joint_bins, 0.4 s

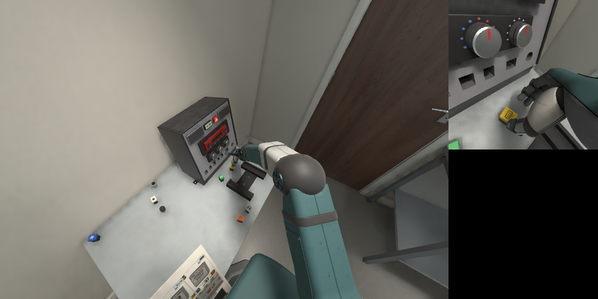R joints -53 50 86 11 30, 439 546 75, -24 18 -95, 87 48 -13, 38, tips 15 21 125, 21 73 126, 4 74 126. Torso joints 598. Base. Head 42 48. Camera -2 226 789, 50 45 -74, 67 -74 0

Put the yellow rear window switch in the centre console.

127 133 126 125 129 101 128 128 128 128 128 128 128 128 128 128 128 128 128 128 128
